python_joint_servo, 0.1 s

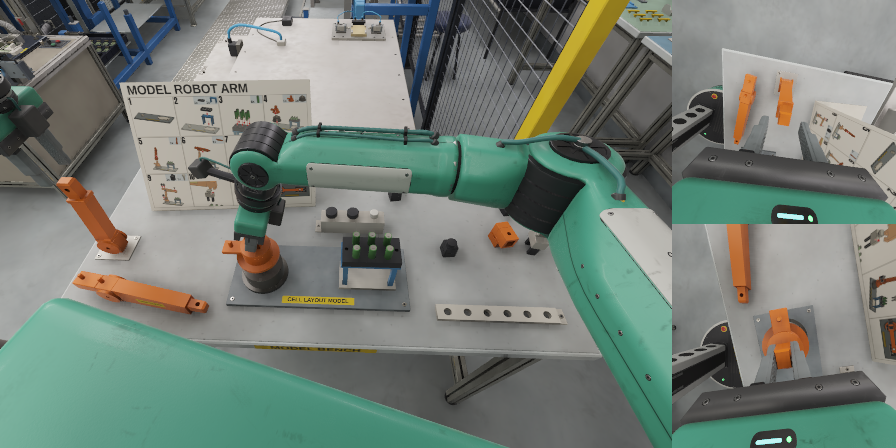R joints 84 -11 -93 88 86 -73 -6, 405 273 141, -7 25 -96, 97 26 0, 20. L joints 98 102 -87 110 -88 101 -66, 376 615 251, 0 0 -100, 96 27 0, 44. Torso joints 660. Base. Head 17 52. Camera 127 26 623, 59 18 -79, 29 -96 0
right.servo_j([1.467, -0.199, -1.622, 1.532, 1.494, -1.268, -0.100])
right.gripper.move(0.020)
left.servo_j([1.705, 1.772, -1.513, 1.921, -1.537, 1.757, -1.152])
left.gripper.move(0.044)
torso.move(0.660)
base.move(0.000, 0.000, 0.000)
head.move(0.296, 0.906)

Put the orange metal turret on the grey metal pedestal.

right.servo_j([1.458, -0.201, -1.628, 1.520, 1.488, -1.264, -0.110])
right.gripper.move(0.000)
left.servo_j([1.677, 1.779, -1.540, 1.927, -1.551, 1.704, -1.154])
head.move(0.294, 0.906)
